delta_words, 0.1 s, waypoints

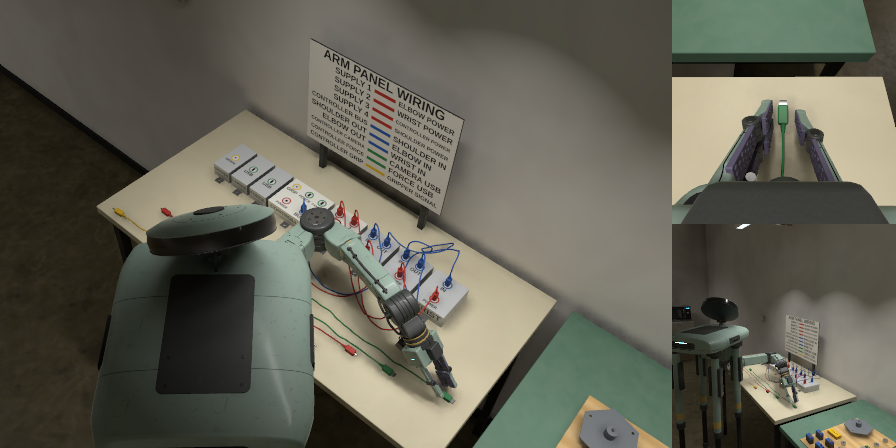R 354 1542 853, 49 76 -41, -64 0 -76, 28. Base. Camera 1586, 4 74 67, 100 -6 0

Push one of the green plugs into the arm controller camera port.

R down 16 away 1 tipaway 0 B501500500
